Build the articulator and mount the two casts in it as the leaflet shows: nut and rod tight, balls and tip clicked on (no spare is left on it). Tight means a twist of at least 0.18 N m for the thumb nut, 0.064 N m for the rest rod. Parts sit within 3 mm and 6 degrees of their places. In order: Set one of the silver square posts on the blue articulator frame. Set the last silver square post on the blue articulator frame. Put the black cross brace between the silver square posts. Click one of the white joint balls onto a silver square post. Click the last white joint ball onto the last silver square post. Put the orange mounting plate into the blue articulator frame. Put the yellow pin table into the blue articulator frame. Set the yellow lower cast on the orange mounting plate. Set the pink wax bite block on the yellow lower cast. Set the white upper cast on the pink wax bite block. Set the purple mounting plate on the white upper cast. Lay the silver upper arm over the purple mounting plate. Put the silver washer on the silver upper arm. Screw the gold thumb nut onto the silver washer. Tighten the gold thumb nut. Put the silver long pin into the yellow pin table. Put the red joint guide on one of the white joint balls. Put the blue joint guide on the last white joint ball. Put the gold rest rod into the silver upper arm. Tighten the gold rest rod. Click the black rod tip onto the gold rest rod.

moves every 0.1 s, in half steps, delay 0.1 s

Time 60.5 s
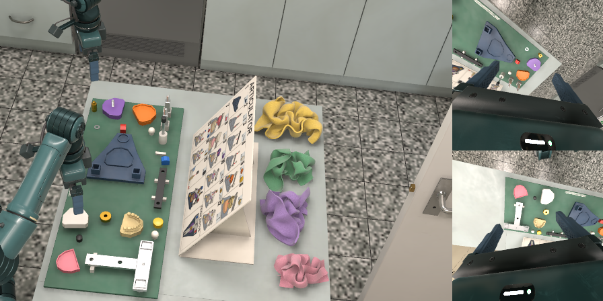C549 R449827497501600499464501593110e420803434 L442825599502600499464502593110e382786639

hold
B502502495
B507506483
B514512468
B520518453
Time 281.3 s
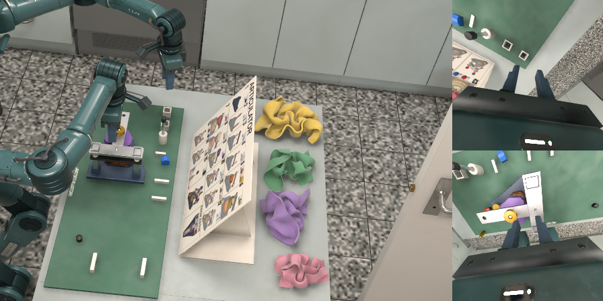C549 R462852557500600502507502400032e438805489 L493857621501600499470502595034e434810663

R484502452498466499500
R484502452499466502500
R484502452499466502500
R484502452500466500500
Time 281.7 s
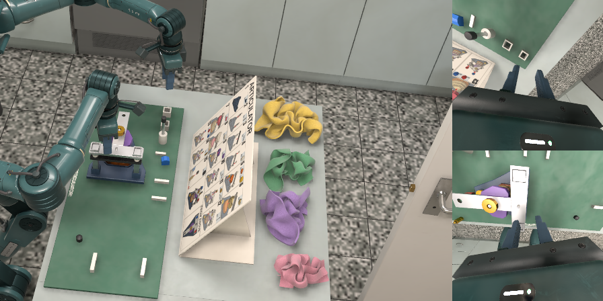C549 R459852545500600501536501407032e435806479 L493857621501600498470502595034e434810663

R486500453500466500500
R486500453499466502500
R486502453499466502500
R486508448500466500500
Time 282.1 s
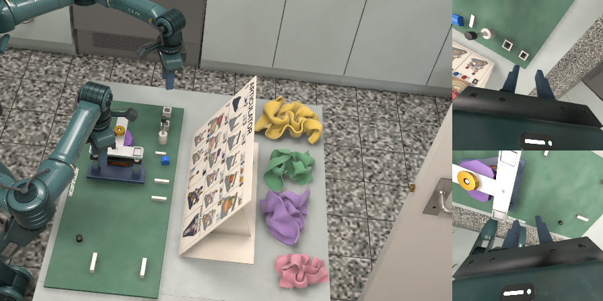C549 R457852536499600501556501417032e431807469 L493857621501600498470502595034e434810663

R487512445500466500500 L499500497500500500503
R487516445500466500500 L500498487500498500500
R487516446499468502500 L500498473500496500500
R487516445499468502500 L500498460500494500495
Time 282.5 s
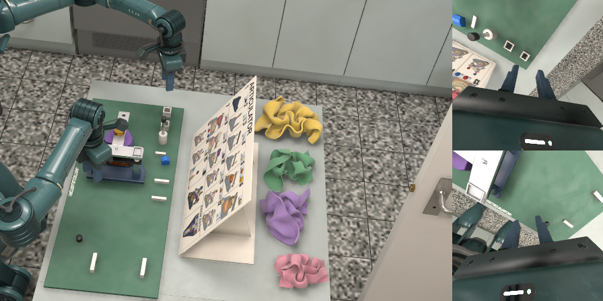C549 R454856523499600500577501436032e424810458 L493857617501600498468502595037e435810661

R487514445500466500500 L500498451500492500500
R487516446500466500500 L499498448500490500500
R487518446500466500500 L498496445500490500500
R487518446500466500500 L498496445500492500500
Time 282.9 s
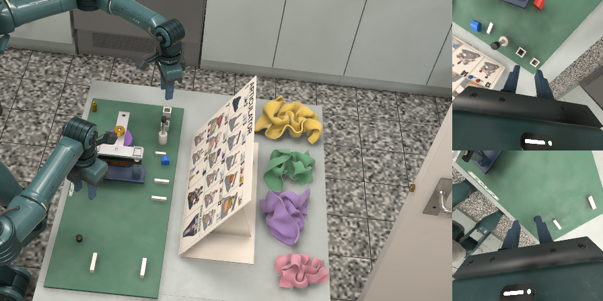C549 R452859512499600500591501458032e416813449 L493856605501600499461502592032e438809655

R487518445499466502500 L499496444500492500500
R489522450499466502500 L501498445500492500500
R490530457498466499500 L500498446500490500500
R495544475498470499500 L498504454500492500500
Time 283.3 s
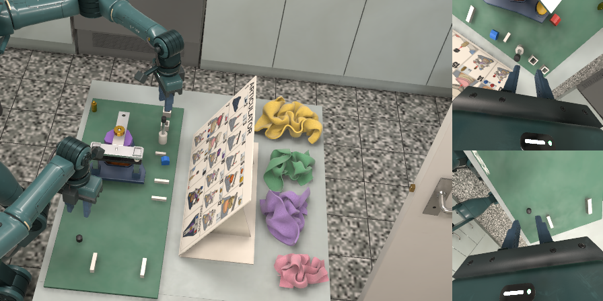C549 R450864503499600500598501480032e407816442 L493856595501600499456501590032e442809647

R497554492500474500500 L499508466500494500500
R500550500500480500500 L501516480
R500534500500486500500 L499518493
R499518502 L498512499
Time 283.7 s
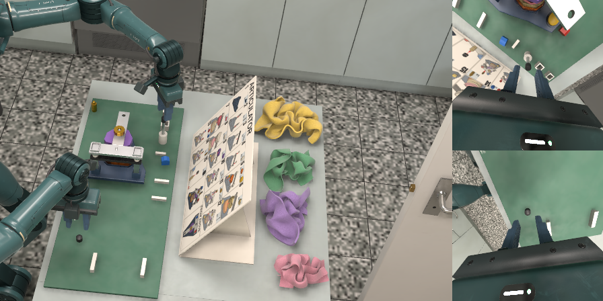C549 R450874502499600499600501495032e406819441 L493858589501600499454501589032e443810644

R499506502500498500500
R500500500
hold
L500498500500498500540
L495492497500492500540
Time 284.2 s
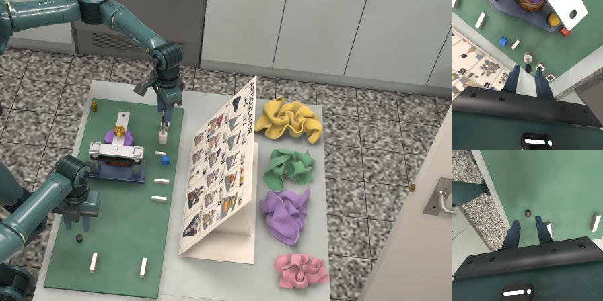C549 R450875502499600499600501496032e406820441 L493859590501600499454501589032e443810644

L489484495500486500540
L485476490500478500540
L480472486500472500538
L476474481500468500500
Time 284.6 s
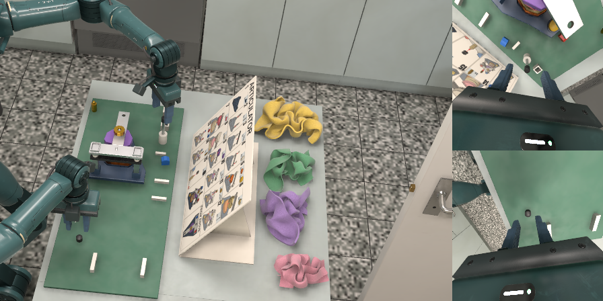C549 R450875502499600499600501496032e406820441 L491855588502600499443501582068e443808644

L470478479500466500500
L465486476500468500500
L461494471500468500500
L455498469500466500500
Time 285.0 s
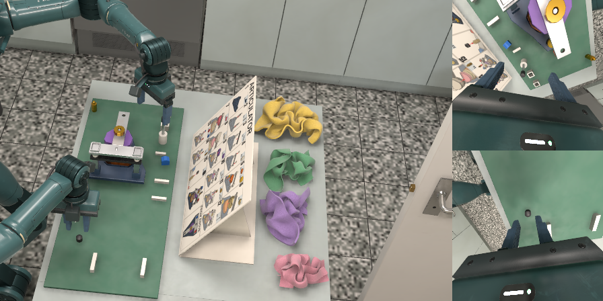C549 R450875502499600499600501496032e406820441 L484851582502600500424501565092e443807644

L454498466500468500500
L456498467500468500500
L457498465499466502500
L457498465499466502500
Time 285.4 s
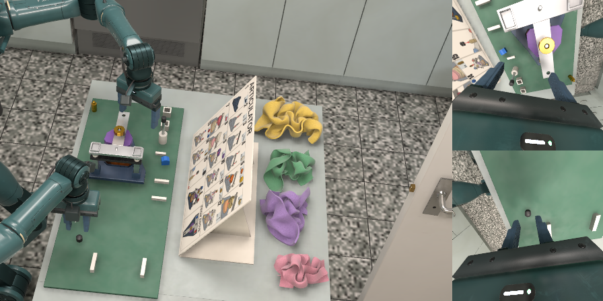C549 R450875502499600499600501496032e406820441 L474850574502600501409502542092e443806643

L457498465500468500500
L463504471500472500500
L470510479500478500500
L483520489500488500500e501502498
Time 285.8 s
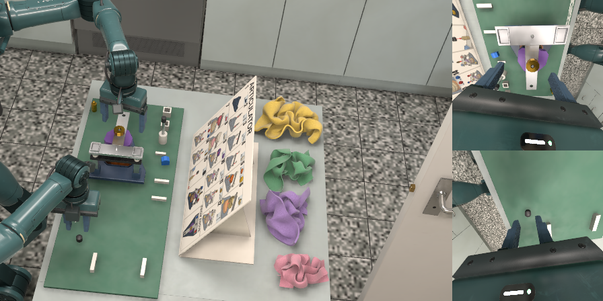C549 R450875502499600499600501496032e406820441 L467851567502600501403502523092e444806640

L495526497
R500500500 L499518502
hold
L500500500
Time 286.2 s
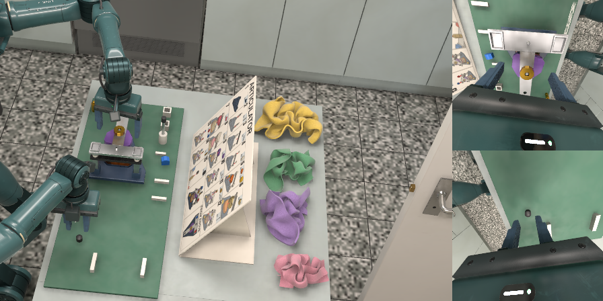C549 R450875502499600499600501496032e406820441 L466855567502600501402502520092e444807641

hold
L500500500500500500492
L500504500
L500510500
L500516500500498500500
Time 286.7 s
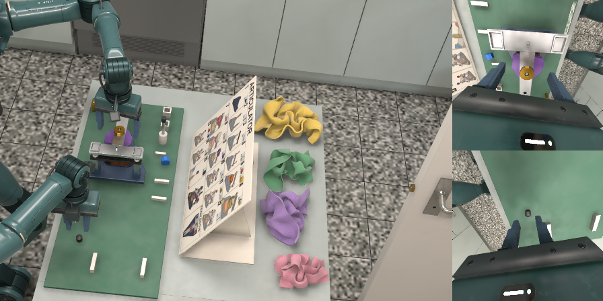C549 R450875502499600499600501496032e406820441 L466855567502600501402502520084e444807641

L500520500
L500522500
L500522500
L501520498
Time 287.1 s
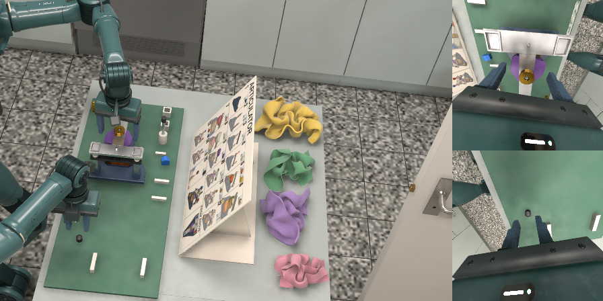C549 R450875502499600499600501496032e406820441 L466860567502600501402502519084e444810641

L501516498500498500500
L501512498
L498510499
L498506499
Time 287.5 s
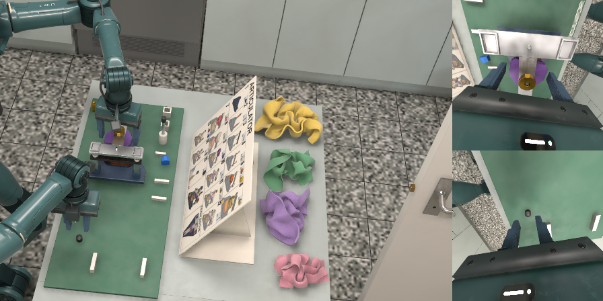C549 R450875502499600499600501496032e406820441 L466863566502600501402502519084e444811641

hold
hold
L500500500500500500460
L500500500500500500460
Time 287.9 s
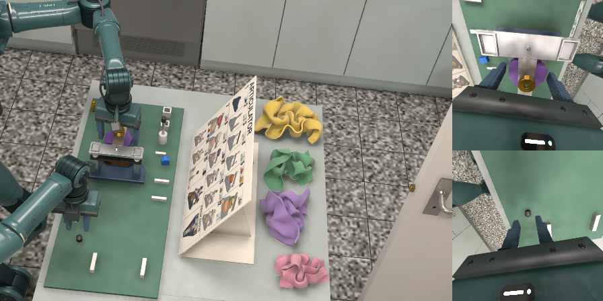C549 R450875502499600499600501496032e406820441 L466863566502600501402502519080e444811641

L500500500500500500460
L500500500500500500460
L500500500500500500490
L500500500500500500490
L500500500500500500490
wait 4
L500498500500498500500
L500498500500494500500
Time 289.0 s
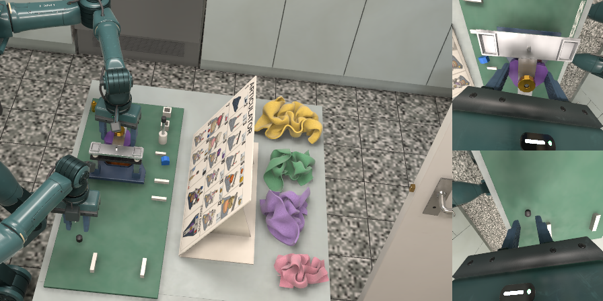C549 R450875502499600499600501496032e406820441 L466863566502600501402502518070e444811641

L502498501500494500500
L502500501500494500500
L503500499500492500500
L503498499500490500500
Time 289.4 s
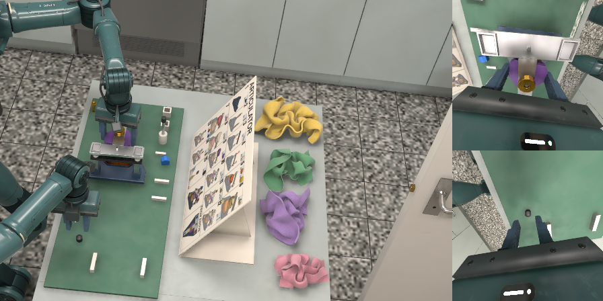C549 R450875502499600499600501496032e406820441 L466863566502600501401502515070e444811641

L500500500500500500500
hold
hold
hold
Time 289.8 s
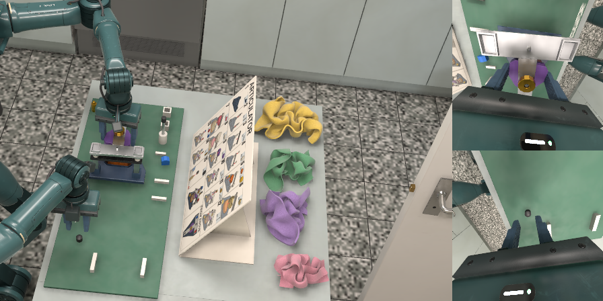C549 R450875502499600499600501496032e406820441 L466863566501600501401501515070e444811641

hold
L500500500501500498514
L500500500501500498512
hold
hold
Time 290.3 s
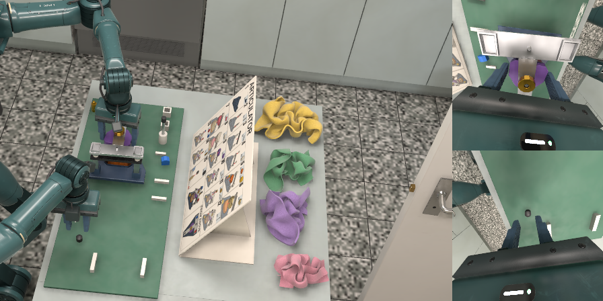C549 R450875502499600499600501496032e406820441 L466863566502600501401502515082e444811641

hold
hold
L502494501500498500500
L501488503500496500500
L501480503500492500500
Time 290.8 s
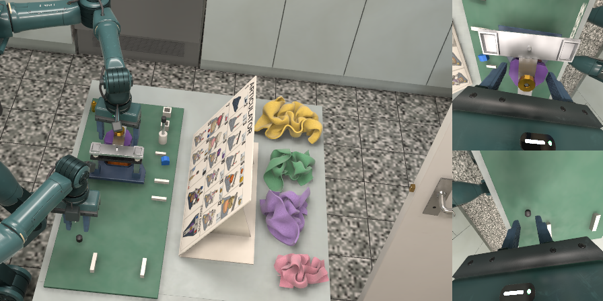C549 R450875502499600499600501496032e406820441 L466862566502600501401502513082e444811641

L500474504500488500462
L500478504501486498500
L501486507501482498500
L501492507500484500500
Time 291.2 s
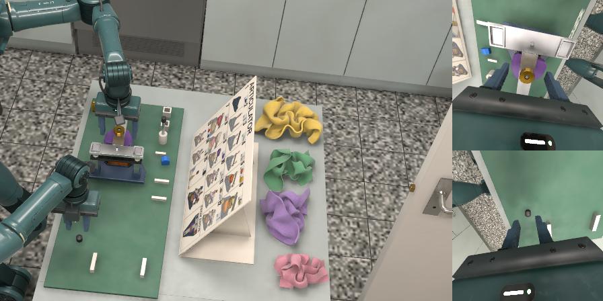C549 R450875502499600499600501496032e406820441 L467858568503600502400503501060e444808642

L500496504500488500500
L500498500500492500500
L500500500
hold
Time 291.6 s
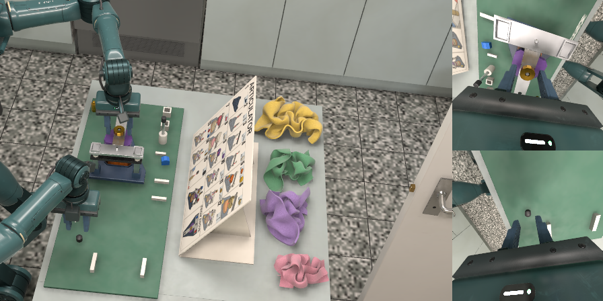C549 R450875502499600499600501496032e406820441 L467857568503600502400503496044e444808642

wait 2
L500500500500500500460
L500500500500500500460
L500500500500500500460
hold
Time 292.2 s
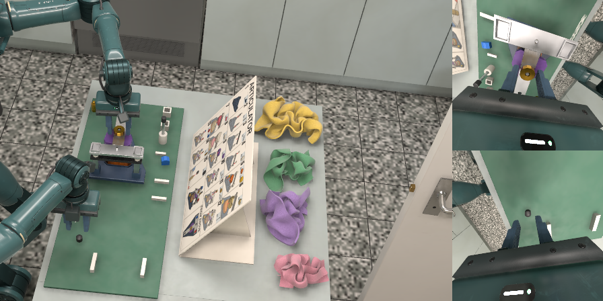C549 R450875502499600499600501496032e406820441 L467857568503600502400503496030e444808642

hold
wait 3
L500500500500496500500
L500500500500494500500
L500500500500492500500
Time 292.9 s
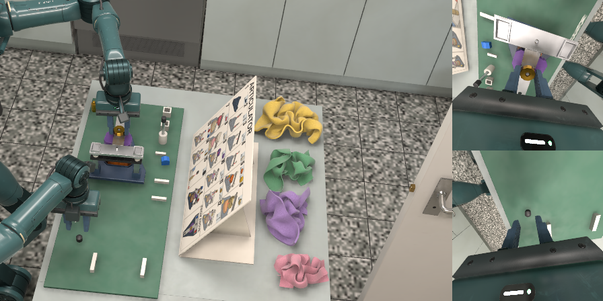C549 R450875502499600499600501496032e406820441 L467857568502600502400502495029e444808642

L500500500500490500500
L500500500500488500500
L500500500500488500500
hold
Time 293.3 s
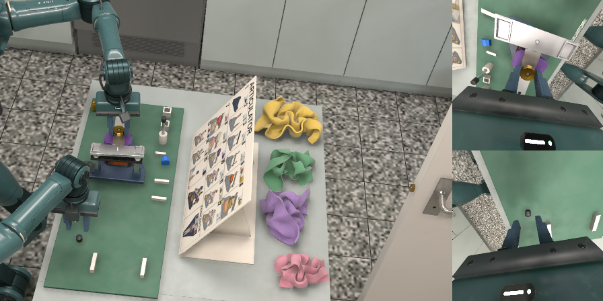C549 R450875502499600499600501496032e406820441 L467857568502600502401502488029e444808642

L502500501500494500500
hold
L503500499500496500500
L503500499498496499500
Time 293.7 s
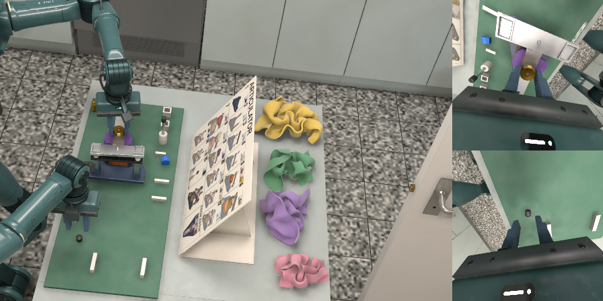C549 R450875502499600499600501496032e406820441 L467857568502600502401502485029e444808642

L502500501499494497500
L502500501501492498500
L503500499500490500500
L503500499500490500500
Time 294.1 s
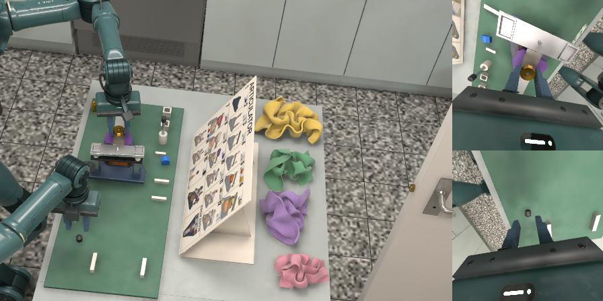C549 R450875502499600499600501496032e406820441 L467857568502600502402502480029e444808642

L503500499500490500500
L503500499501490498500
L501500498499488497500
L500500500499490497500
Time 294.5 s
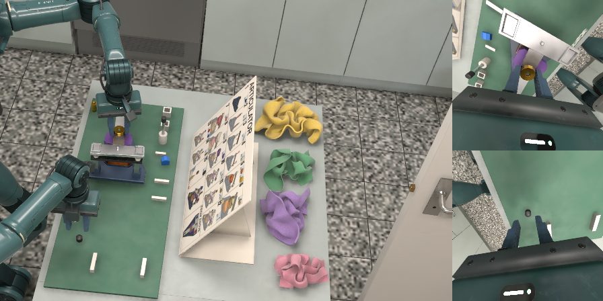C549 R450875502499600499600501496032e406820441 L467857568502600502404502473029e444808642

L500500500500490500500
L500500500500490500500
L500502500500490500500
L502502501500490500500
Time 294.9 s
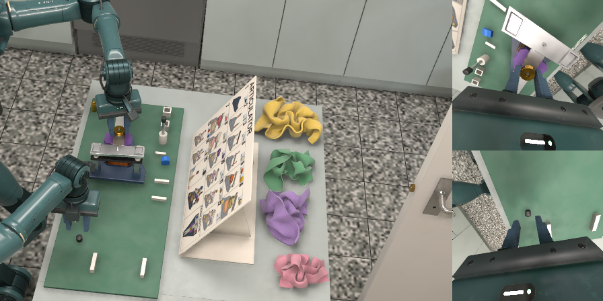C549 R450875502499600499600501496032e406820441 L468857568502600502405502468028e444808642

L502500501500490500500
hold
L500500500
hold
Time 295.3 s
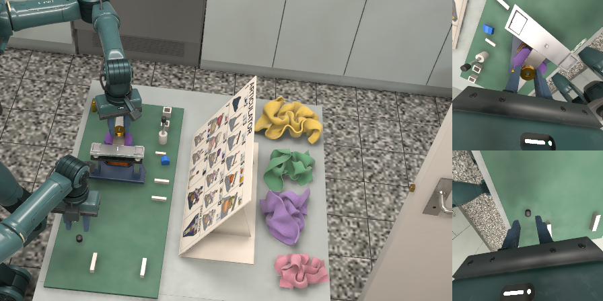C549 R450875502499600499600501496032e406820441 L468857568501600502407502463028e444808642

hold
hold
L500500500500498500500
L500500500500494500500
L500500500501492498500
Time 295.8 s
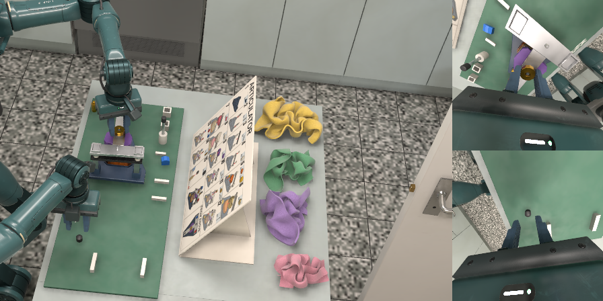C549 R450875502499600499600501496032e406820441 L468857568501600502408502461028e444808642

L501500498501494498500
L501500498500494500500
L502500501500494500500
L502500501498494499500
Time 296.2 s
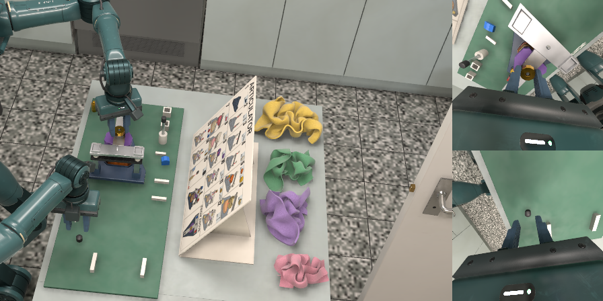C549 R450875502499600499600501496032e406820441 L468857568501600502410502457027e444808642

L502500501498492499500
L502500501501492498500
L502500501501492498500
L500500500500502500500
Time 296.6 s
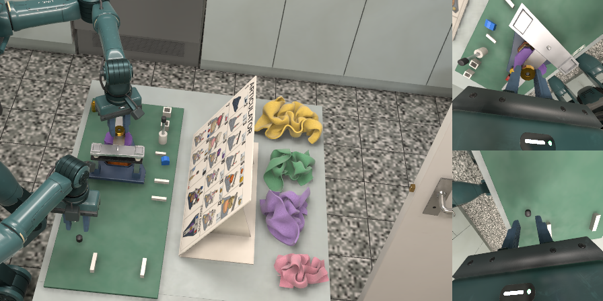C549 R450875502499600499600501496032e406820441 L468857568501600502412502453027e443808642

hold
hold
hold
hold
L501500498498492499500
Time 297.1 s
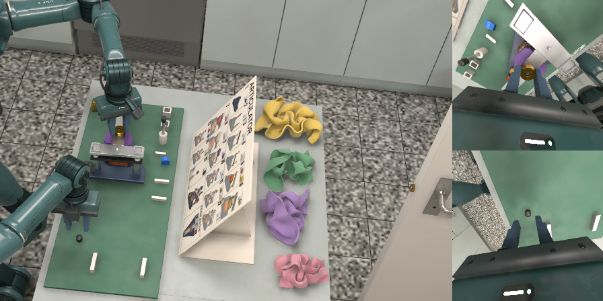C549 R450875502499600499600501496032e406820441 L468857568501600502411502455027e444808642

L500500500498484499500
L500500500500480500500
L502500501500480500500
L502500501500480500500
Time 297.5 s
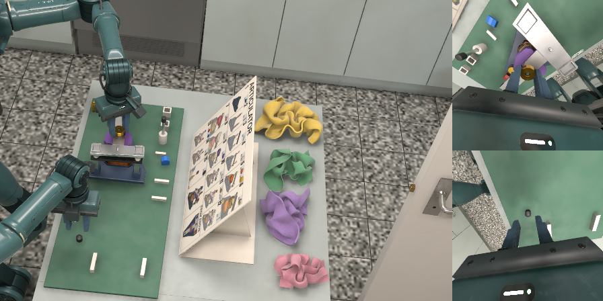C549 R450875502499600499600501496032e406820441 L468857568501600502417502444027e443808642

L502500501500480500500
L502500501500480500500
L502500501500480500500
L502500501500480500500
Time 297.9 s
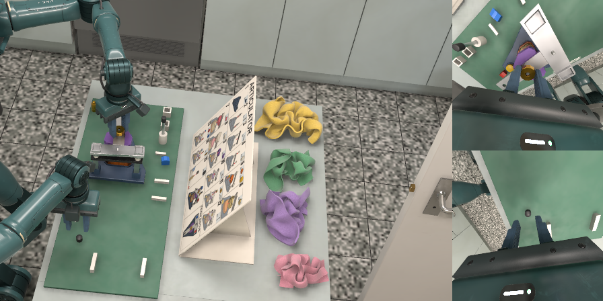C549 R450875502499600499600501496032e406820441 L469857569500600502426501433027e443808642

L500500500500482500500
L500500500501482498500
L500500500501482498500
L502500501500488500500
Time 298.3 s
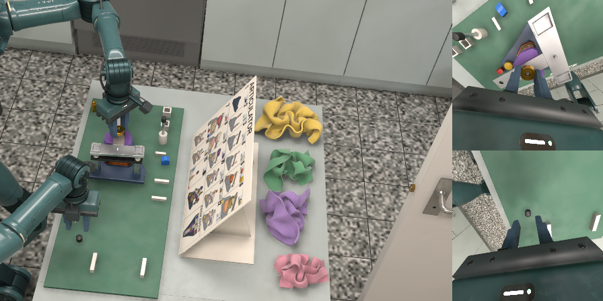C549 R450875502499600499600501496032e406820441 L469857569500600502436502423027e443808642

hold
hold
hold
hold
L500500500498486499500
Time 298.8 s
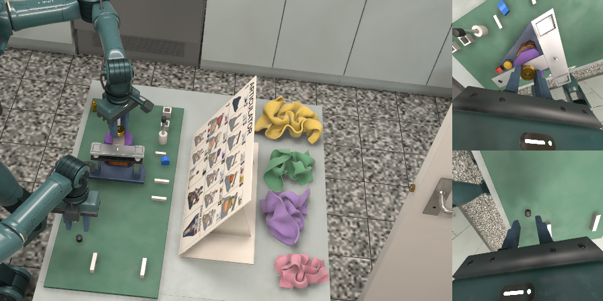C549 R450875502499600499600501496032e406820441 L469857569500600502437501422027e443808642

L501500498498474499500
L501500498500470500500
L503500499500468500500
L502500501501468498500
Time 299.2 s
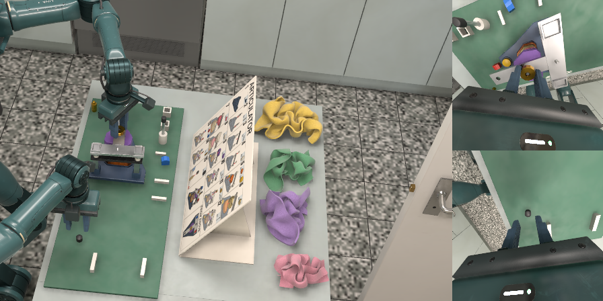C549 R450875502499600499600501496032e406820441 L469857570499600502452501412027e443808642

L502500501501470498500
L500500500500470500500
L500500500500470500500
L500500500499470497500
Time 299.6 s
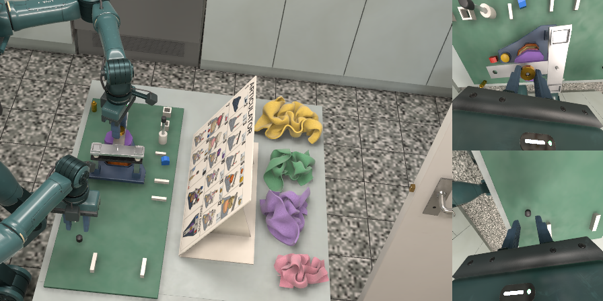C549 R450875502499600499600501496032e406820441 L470857570498600502477502403027e443808642

L501500498499470497500
L501500498500468500500
L501500498500470500500
L500500500500482500500
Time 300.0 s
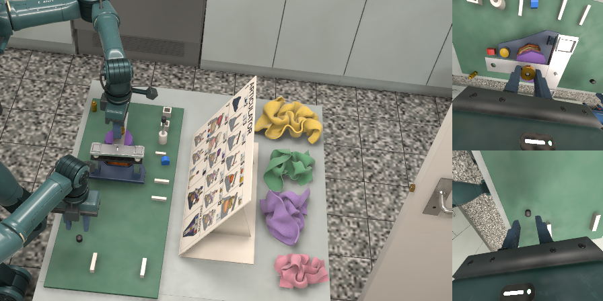C549 R450875502499600499600501496032e406820441 L470857571498600502500502400027e443807642

hold
hold
hold
hold
L500500500501500498515
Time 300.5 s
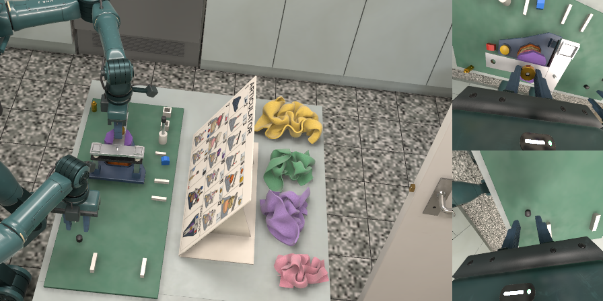C549 R450875502499600499600501496032e406820441 L470857571498600502502502400027e443807642

L500500500501500498513
hold
hold
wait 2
L500500500500508500520
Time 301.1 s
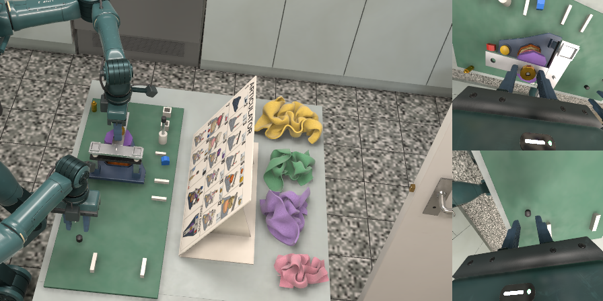C549 R450875502499600499600501496032e406820441 L470857571499600502502502400040e443807642

L500498500500518500500
L500496500500526500500
L501496498500532500500
L501496498498536499500
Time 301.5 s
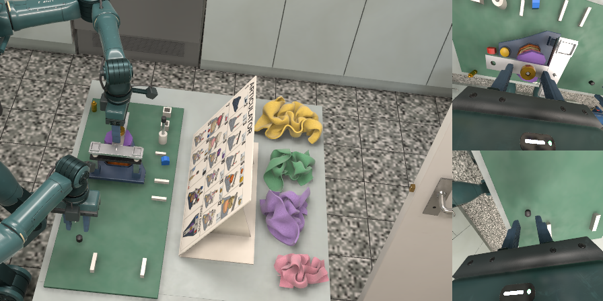C549 R450875502499600499600501496032e406820441 L470857571499600502487502401060e443807642

L501496498498536499500
L500496500500536500500
L499496497500536500500
L499496497500536500500
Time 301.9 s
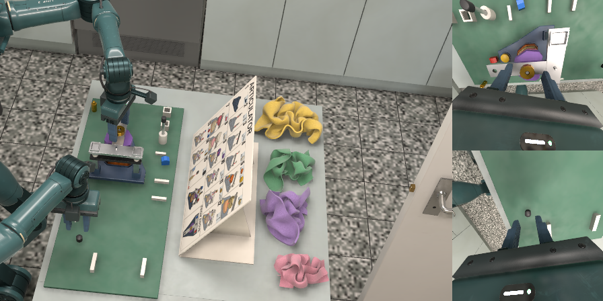C549 R450875502499600499600501496032e406820441 L470856569500600502461502408060e443807642

L499496497500536500500
L501498498500534500500
L499498497500536500524
L499498497500536500500
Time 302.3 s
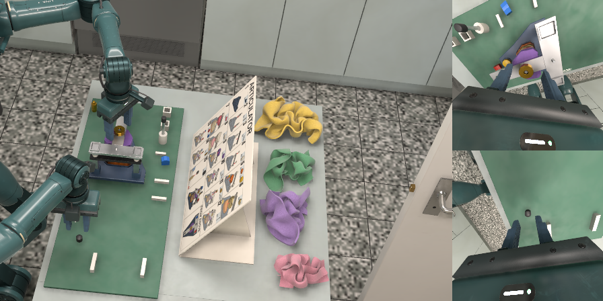C549 R450875502499600499600501496032e406820441 L469855568500600502438501422061e444807642

L501500498500536500500
L501502498500536500500
L499500497500536500500
L499500497500536500500
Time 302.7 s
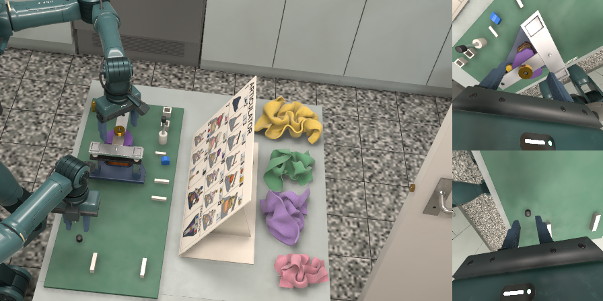C549 R450875502499600499600501496032e406820441 L468855567501600502417502445084e444808641

L501502498500536500500
L501502498500536500500
L502502496500536500500
L499502497500534500500
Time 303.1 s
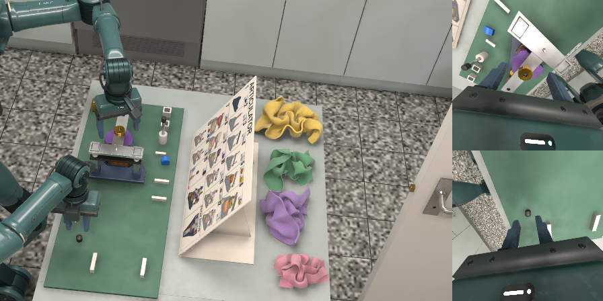C549 R450875502499600499600501496032e406820441 L468855566501600501406502466084e444808640

L498502499500534500500
L498504499500536500500
L499508497500536500500
L499510497500532500500e500498500
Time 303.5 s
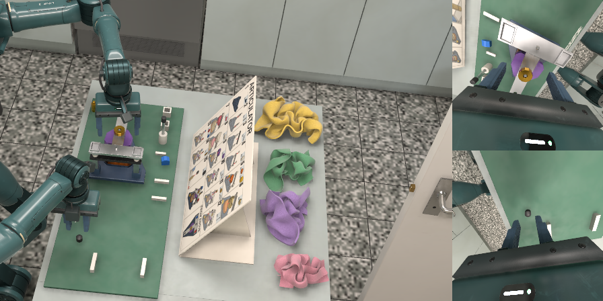C549 R450875502499600499600501496032e406820441 L467856566502600501400502492084e444809640

L501512498500528500500
L502512501500520500500
L500510500500514500500
L500504500
